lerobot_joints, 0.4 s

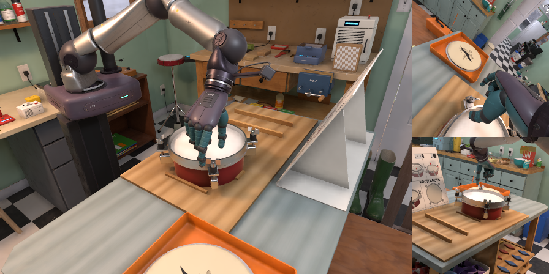R joints -42 63 -59 66 15 63 77, 671 32 136, 0 0 -100, 25 -97 0, 46, tips 15 5 124, 15 89 125, 7 44 74, -9 40 66, -22 39 59. Torso joints 753. Base. Camera 1039 -318 469, -64 58 -50, 69 72 -5
{"j1.pos": -41.6, "j2.pos": 63.1, "j3.pos": -58.9, "j4.pos": 65.9, "j5.pos": 14.6, "j6.pos": 63.4, "j7.pos": 76.8, "grip.pos": 48, "thumb_x.pos": 15.1, "thumb_y.pos": 5.1, "thumb_z.pos": 124.2, "index_x.pos": 15.0, "index_y.pos": 89.1, "index_z.pos": 125.0, "middle_x.pos": 6.5, "middle_y.pos": 44.1, "middle_z.pos": 74.4, "ring_x.pos": -9.5, "ring_y.pos": 40.2, "ring_z.pos": 66.3, "little_x.pos": -21.6, "little_y.pos": 39.1, "little_z.pos": 59.4, "t1.pos": 753.5, "forward.pos": 0.0, "left.pos": 0.0, "turn_left.pos": 0.0}

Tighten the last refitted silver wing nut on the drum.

{"j1.pos": -41.6, "j2.pos": 63.8, "j3.pos": -58.6, "j4.pos": 66.4, "j5.pos": 14.9, "j6.pos": 62.5, "j7.pos": 77.2, "grip.pos": 38, "thumb_x.pos": 15.3, "thumb_y.pos": 13.9, "thumb_z.pos": 124.2, "index_x.pos": 15.0, "index_y.pos": 79.9, "index_z.pos": 125.0, "middle_x.pos": 6.5, "middle_y.pos": 43.9, "middle_z.pos": 74.5, "ring_x.pos": -9.5, "ring_y.pos": 40.5, "ring_z.pos": 66.2, "little_x.pos": -21.3, "little_y.pos": 38.8, "little_z.pos": 60.0, "t1.pos": 754.1, "forward.pos": 0.1, "left.pos": 0.1, "turn_left.pos": 0.0}
